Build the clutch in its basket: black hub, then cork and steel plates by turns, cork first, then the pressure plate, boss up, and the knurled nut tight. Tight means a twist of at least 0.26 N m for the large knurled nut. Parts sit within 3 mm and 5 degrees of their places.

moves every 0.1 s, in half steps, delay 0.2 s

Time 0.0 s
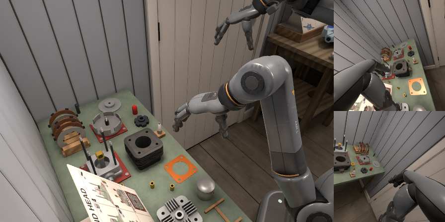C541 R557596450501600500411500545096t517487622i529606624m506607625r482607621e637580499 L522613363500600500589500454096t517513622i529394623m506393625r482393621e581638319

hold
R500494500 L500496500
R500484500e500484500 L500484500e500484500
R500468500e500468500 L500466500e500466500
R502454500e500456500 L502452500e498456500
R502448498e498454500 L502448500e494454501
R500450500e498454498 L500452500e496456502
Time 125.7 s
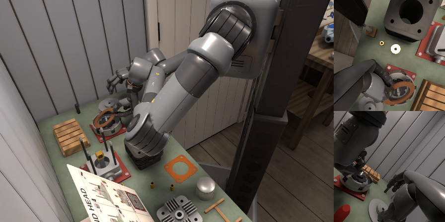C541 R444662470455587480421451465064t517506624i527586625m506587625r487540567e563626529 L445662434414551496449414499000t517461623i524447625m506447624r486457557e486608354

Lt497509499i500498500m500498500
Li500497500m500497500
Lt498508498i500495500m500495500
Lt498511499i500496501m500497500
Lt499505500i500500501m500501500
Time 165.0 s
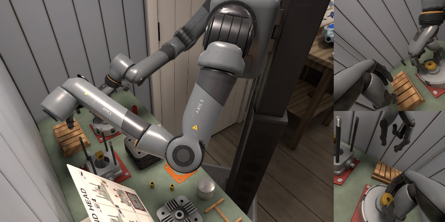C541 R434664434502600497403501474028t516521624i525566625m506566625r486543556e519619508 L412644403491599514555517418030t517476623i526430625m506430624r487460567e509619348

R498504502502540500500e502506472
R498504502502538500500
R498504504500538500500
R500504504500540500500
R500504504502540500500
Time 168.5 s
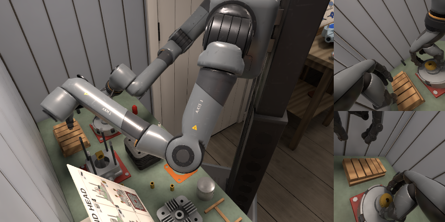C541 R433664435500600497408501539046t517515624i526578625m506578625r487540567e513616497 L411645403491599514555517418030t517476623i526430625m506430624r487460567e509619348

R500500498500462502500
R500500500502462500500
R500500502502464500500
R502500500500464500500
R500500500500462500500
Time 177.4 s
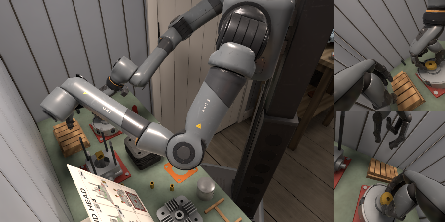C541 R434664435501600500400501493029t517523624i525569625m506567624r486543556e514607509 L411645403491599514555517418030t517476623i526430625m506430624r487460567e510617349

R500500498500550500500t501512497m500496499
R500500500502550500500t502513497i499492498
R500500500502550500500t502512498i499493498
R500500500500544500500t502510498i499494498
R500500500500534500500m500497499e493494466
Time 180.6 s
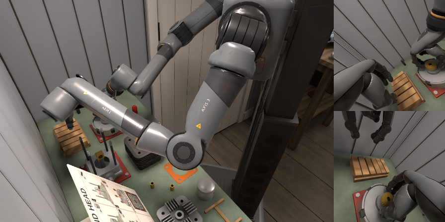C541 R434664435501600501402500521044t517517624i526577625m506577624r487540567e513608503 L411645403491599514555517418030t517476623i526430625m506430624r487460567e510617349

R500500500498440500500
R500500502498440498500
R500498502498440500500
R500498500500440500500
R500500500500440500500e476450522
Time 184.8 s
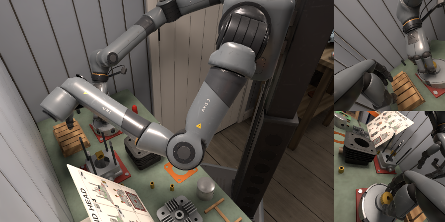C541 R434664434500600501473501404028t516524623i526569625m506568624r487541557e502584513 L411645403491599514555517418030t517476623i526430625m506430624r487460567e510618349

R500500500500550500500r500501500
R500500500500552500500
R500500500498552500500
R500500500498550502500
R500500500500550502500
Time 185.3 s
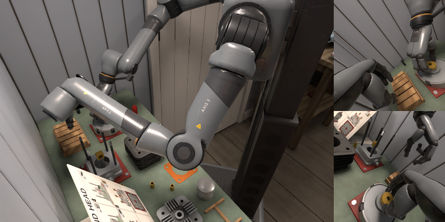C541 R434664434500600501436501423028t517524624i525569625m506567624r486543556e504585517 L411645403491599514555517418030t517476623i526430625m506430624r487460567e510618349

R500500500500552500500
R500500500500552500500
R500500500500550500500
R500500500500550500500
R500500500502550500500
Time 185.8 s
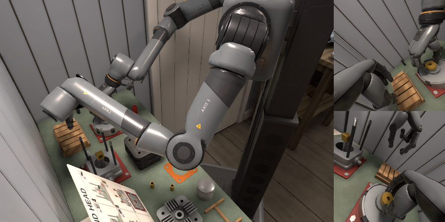C541 R434664434500600500408500461028t516524624i525569625m506567624r486543556e509597516 L411645403491599514555517418030t517476623i526430625m506430624r487460567e510618349

R500500500502550500500e501516464
R500500500500550500500
R500500500500550500500
R500500500502550500500
R500500500502548500500
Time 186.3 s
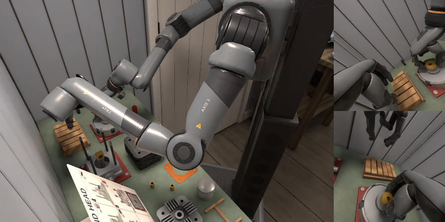C541 R434664435501600500401501512028t516524624i525569625m506567624r486543556e511605504 L411645403491599514555517418030t517476623i526430625m506430624r487460567e510617349

R500500500500548500500e498504452
R500500500500544500500
R500500500502534500500
R500500500502522500500
R498498500500510500500
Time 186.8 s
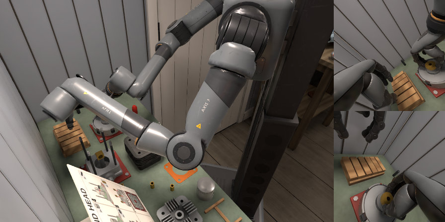C541 R434664434501600500413501550028t516524624i525569625m506567624r486543556e511606494 L411645403491599514555517418030t517476623i526430625m506430624r487460567e510617349

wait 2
Rt502507499i500496499m500497499
Rt500501500i500501500m500499500
R500500500t500499500m500501500
Rt500499500i500502500m500502500
Rt500499500i500502500m500503500
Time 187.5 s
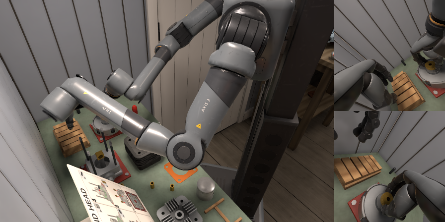C541 R434664434501600500419500559030t516522624i526570625m506568625r486543556e511606490 L411645403491599514555517418030t517476623i526430625m506430624r487460567e510617349

Rt500498500i500503500m500503500
Rt501493500i501507500m500508500r500499504
Rt501494500r500498506
Rt501497500r500497507
Ri500501500r500499506
hold
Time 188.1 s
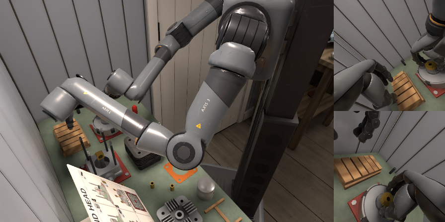C541 R434664434501600500419501559044t517516624i526577625m506576625r487541561e511606491 L411645403491599514555517418030t517476623i526430625m506430624r487460567e510617349

hold
Rr500500501
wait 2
R500500500500488500500
R500500500500472500500r500500501
R500500502500458500500
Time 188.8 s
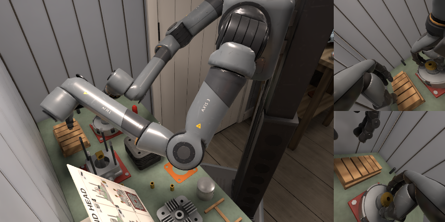C541 R434664434501600500417501556045t517516624i526577625m506577625r487541566e511606491 L411645403491599514555517418030t517476623i526430625m506430624r487460567e510617349

R500500502500446500500e497490560
R500500502500440500500
R500498502498440500500
R500498500498440500500
R500498500500440500500e496474546
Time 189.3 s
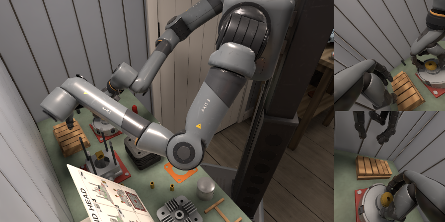C541 R434664434501600501401500516045t517516624i526577625m506577625r487541567e511605503 L411645404491599514555517418030t517476623i526430625m506430624r487460567e510618349

R500500500500440500500
R500500502498440500500
R500498500498440500500
R498498502500440500500
R498498500500440500500e473444512
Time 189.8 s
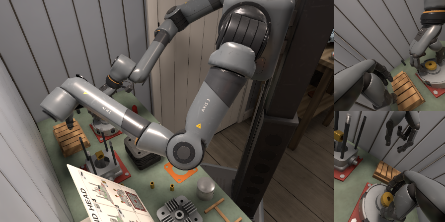C541 R434664434500600501411500455045t517516624i526577625m506577625r487541567e509597516 L411645403491599514555517418030t517476623i526430625m506430624r487460567e510617349

R498500500500440498500
R498500502500440498500
R498498502500440498500
R498498500500440500500
R500498498500440500500
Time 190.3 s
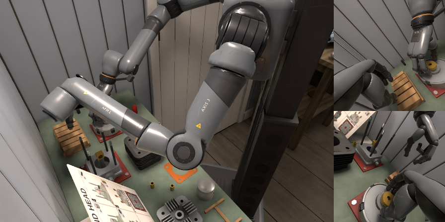C541 R434665435499600501449501414045t517516624i526577625m506577625r487541567e502581516 L411645403491599514555517418030t517476623i526430625m506430624r487460567e510617349

R502498498500440498500
R502498500500440498500
R500498500500450500500
R500500498500466500500
R502500498500482500500
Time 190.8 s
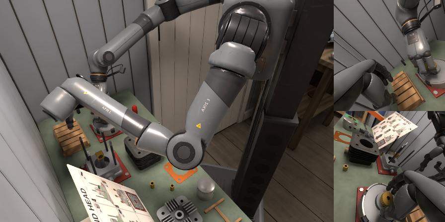C541 R433664434499600500499500400045t517516624i526577625m506577625r487541567e500585505 L411645403491599514555517418030t517476623i526430625m506430624r487460567e510617349

R502500500
hold
hold
Rt500504500i500496500m500497500
Rt500506500i499494500m500495500
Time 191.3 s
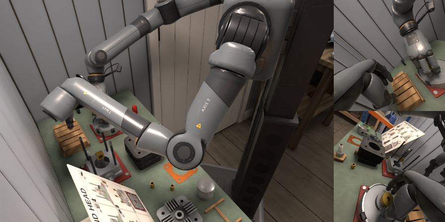C541 R434664434499600500507500400045t517516624i526577625m506577625r487541567e500585502 L411645403491599514555517418030t517476623i526430625m506430624r487460567e510617349

Rm500495500
Rt500505500i499494500m500495500
Rt500505500i499494500m500495500
Rt500500499i499494500m500495500
Ri500499500m500495500
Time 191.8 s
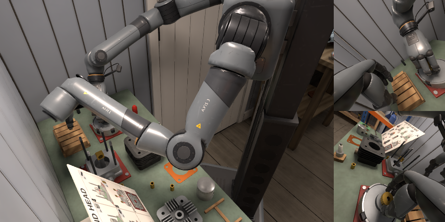C541 R434664434499600500507500400032t517522624i526570625m506571625r487541567e500585502 L411645403491599514555517418030t517476623i526430625m506430624r487460567e510617349

Rt500505499i500496499m500499499
Rt501511499i500495499m500498499r500500498
Rt501513498i499494498m500498498r500500497
Rm500497499
Ri499493498m500496499r500500497
Rr500500497
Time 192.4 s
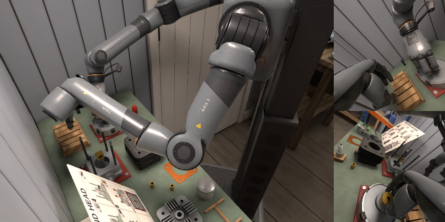C541 R434664434499600500507500400029t517523624i525569625m506569624r487541565e500585502 L411645403491599514555517418030t517476623i526430625m506430624r487460567e510617349

Rr500500497
Rr500500497
Rt501511498i499492499r500500497
R500500500500510500500i499492498m500495498
R500500500500522500500t501512497r500501497
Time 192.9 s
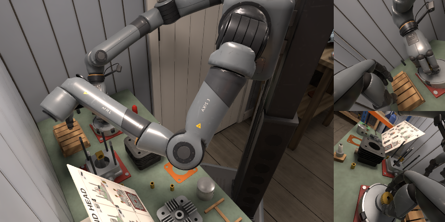C541 R434664434499600500507500400029t517523624i526569625m506568625r487541560e500585502 L411645403491599514555517418030t517476623i526430625m506430624r487460567e510617349

R500500502500536500500
R498500502500546500500t501513497
R498500502500550500500r500501499e499472538
R498498500500550500500t502513497i499491498
R498500502500550500500t502514497
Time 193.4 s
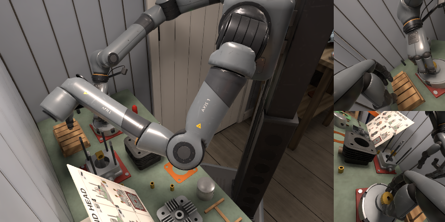C541 R434665434499600501473501404028t516524623i525569625m506568624r487542557e500582511 L411645403491599514555517418030t517476623i526430625m506430624r487460567e510617349

R500500502498550500500
R500500500498550500500
R500500500498550500500
R500500500500552500500
R500500500500552500500
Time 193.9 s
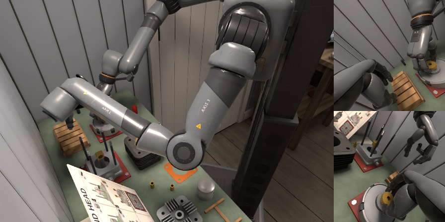C541 R434665434500600501437501423028t516524623i525569625m506568624r486542556e501579516 L411645403491599514555517418030t517476623i526430625m506430624r487460567e510617349

R500498500500550502500
R498498500500550502500
R498498500500550500500
R500498500500550500500
R500500500500550500500e504522474
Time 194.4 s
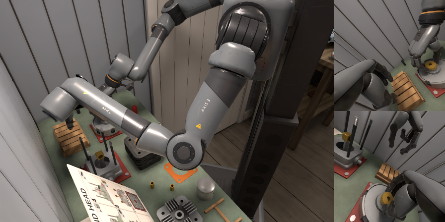C541 R434664434500600501408500461028t516524623i525568625m506568624r486542556e507592516 L411645403491599514555517418030t517476623i526430625m506430624r487460567e510617349

R500500500500550500500
R500498500500550502500
R500498500500550502500
R500498500502550500500
R498498500502550500500e496508452
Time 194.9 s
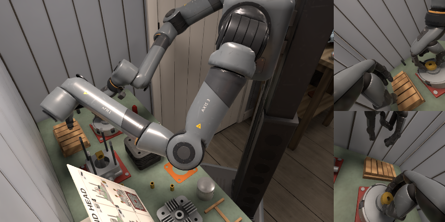C541 R434665434500600500401500512028t516524623i525568625m506568624r486542556e509601507 L411645403491599514555517418030t517476623i526430625m506430624r487460567e510617349

R500498500500550500500
R500498500500548500500
R500498500500538500500
R500498500502528500500
R500498500502516500500
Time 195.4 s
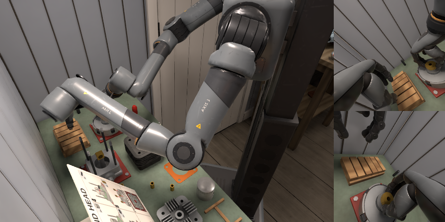C541 R434665434501600500415501553028t516523623i525568625m506568624r486542556e509603494 L411645403491599514555517418030t517476623i526430625m506430624r487460567e510617349

Rt504514497
hold
hold
Rt501507499i500496499m500498499
Rt499500500i500499500m500501500
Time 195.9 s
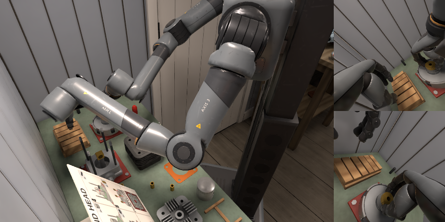C541 R434665434501600500419500559028t517523623i525568625m506568624r486542556e509603492 L411645403491599514555517418030t517476623i526430625m506430624r487460567e510617349

Rt499499500i500501500
Rt500499500i500502500m500502500
Rt500499500i500502500m500502500
Rt500498500i500503500m500503500
Rt501494500i501507500m500506500r500499504
Rt501495500r500498506
Rt501497500m500504501r500498508
hold
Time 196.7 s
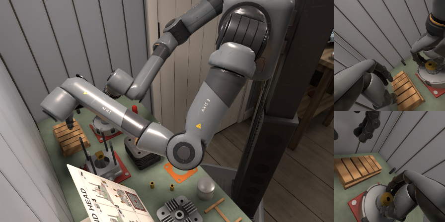C541 R434664434501600501419500559042t516517624i526576625m506575624r487541560e509603492 L411645403491599514555517418030t517476623i526430625m506430624r487460567e510617349

Rm500501500r500500504
hold
hold
Rt500501500r500500501
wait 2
R500500500500488500500
R500500500500472500500
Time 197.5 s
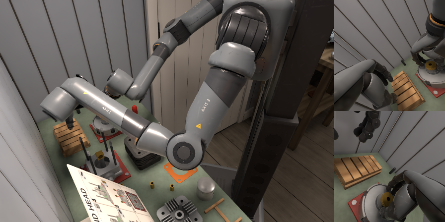C541 R434664434501600501419500559044t517516624i526577625m506577624r487540567e509603492 L411645403491599514555517418030t517476623i526430625m506430624r487460567e510617349

R500500502500458500500e496490548
R500500502498446500500
R500500502498440500500
R500500500500440500500
R500500500500440500500e498476550
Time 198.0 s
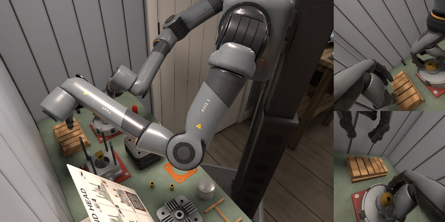C541 R434664434500600501405500532044t517517624i526577625m506577624r487540567e508602501 L411645403491599514555517418030t517476623i526430625m506430624r487460567e510618349

R500498500498440500500
R500498500498440500500
R500500500500440500500
R500500500500440498500
R500500500498440498500e481450520
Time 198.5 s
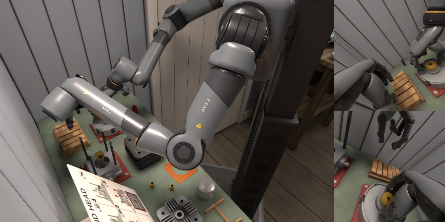C541 R434664434500600501404500471044t517517624i526577625m506577624r487540567e508595515 L411645403491599514555517418030t517476623i526430625m506430624r487460567e510617349

R500498500498440500500
R500498502500440500500
R500500500500442498500
R498498502500446498500
R496498500500450500500
